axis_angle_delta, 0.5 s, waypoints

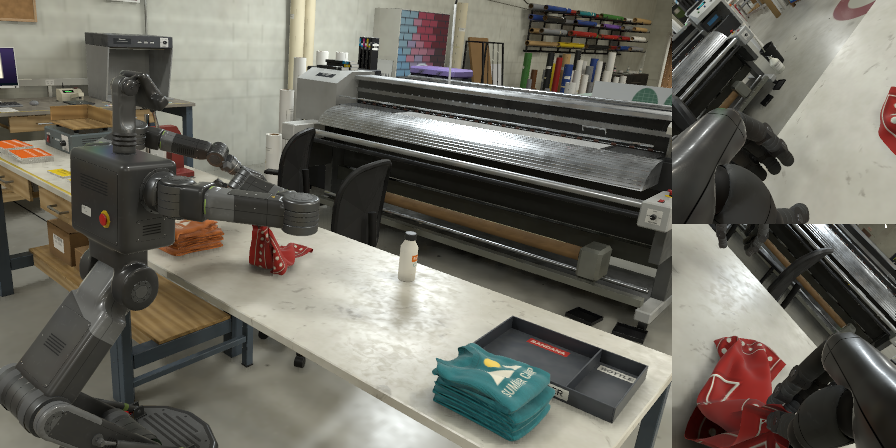R 393 -147 171, 22 8 -97, 91 33 24, 0, tips 14 37 125, 21 51 126, 3 51 126, -13 47 122, -28 49 109. L 610 104 157, 19 -13 -97, -80 55 -24, 36, tips 15 -21 124, 21 -72 126, 4 -73 125, -12 -73 122, -28 -75 109. Base. Camera -858 -1490 778, 73 60 -31, 65 -76 6

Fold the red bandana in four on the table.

right position: -0.3 -0.7 -0.7; rotation: -0.12 0.76 0.64 1.5; thumb: 0.5 3.2 -1.5; index: -0.2 -1.8 -0.8; middle: 0.2 -0.9 -0.6; ring: 0.0 0.0 0.0; little: 0.0 0.1 0.0
left position: 0.4 -1.3 -0.4; rotation: 0.25 0.26 0.93 2.1; gripper: 3.7; thumb: 0.0 0.1 0.0; index: 0.0 0.0 0.0; middle: 0.0 0.0 0.0; little: 0.0 0.0 0.0
base: 0.0 0.0 0.0
